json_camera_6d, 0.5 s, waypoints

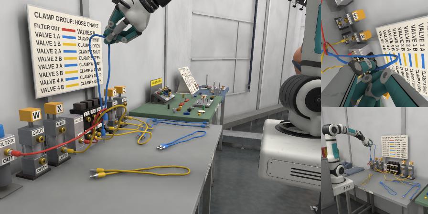R -158 -209 745, -76 55 35, 10 -44 89, 14, tips 0 -10 147, -20 7 93, 16 21 147, -5 8 146, 12 4 124. Base. Camera 393, 1 -98 -22
{"arm": {"position": [-0.158, -0.209, 0.745], "rotation": [-0.642, -0.713, -0.282, 0.098, -0.442, 0.892], "gripper": 0.014, "thumb": [0.000, -0.010, 0.147], "index": [-0.020, 0.007, 0.093], "middle": [0.016, 0.021, 0.147], "ring": [-0.005, 0.008, 0.146], "little": [0.012, 0.004, 0.124]}, "base": [0.000, 0.000, 0.000]}

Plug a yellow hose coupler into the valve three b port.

{"arm": {"position": [-0.158, -0.209, 0.746], "rotation": [-0.642, -0.713, -0.282, 0.098, -0.442, 0.892], "gripper": 0.000, "thumb": [0.000, -0.005, 0.145], "index": [-0.020, 0.007, 0.094], "middle": [0.015, 0.021, 0.147], "ring": [-0.002, 0.004, 0.144], "little": [0.013, 0.004, 0.124]}, "base": [0.000, 0.000, 0.000]}
